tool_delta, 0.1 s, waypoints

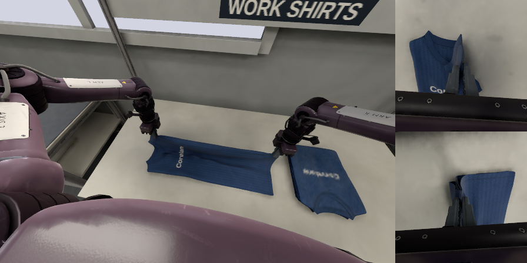R 382 594 289, -2 100 -9, -18 -10 -98, 4. L -232 592 400, -2 100 -9, 18 9 98, 6. Base. Head 11 54. Camera 722, 0 81 58, 100 0 0

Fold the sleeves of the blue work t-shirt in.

R500464529502500500498 L500536530498500500501 B500500500 E500498
